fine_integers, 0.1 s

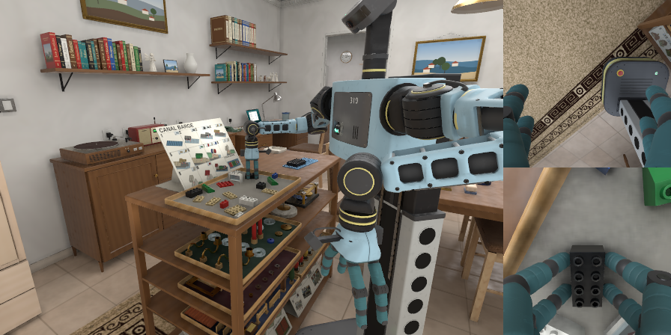R 289 -514 21, 0 0 -100, 18 98 0, 31, tips 19 -23 131, 19 24 131, -19 24 131, -19 -24 131. L 283 342 59, 0 0 -100, 0 -100 0, 112, tips 19 66 131, 19 -66 131, -19 -66 131, -19 66 131. Base. Camera 544 734 421, -19 -94 -27, -98 20 -2
28891,-51445,2123,2848,31285,-73,3086,1878,-2308,13129,1857,2398,13135,-1857,2354,13097,-1857,-2352,13103,28342,34224,5900,-31396,-9,-3,11170,1855,6611,13104,1857,-6612,13102,-1857,-6611,13102,-1857,6615,13101,0,0,0

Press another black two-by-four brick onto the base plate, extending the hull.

28890,-51450,2127,2847,31287,-74,2509,1878,-2108,13129,1857,2198,13135,-1857,2254,13097,-1857,-2152,13103,28329,34231,5899,-31399,-9,11,11170,1855,6612,13104,1857,-6612,13102,-1857,-6611,13102,-1857,6616,13100,3,-3,2
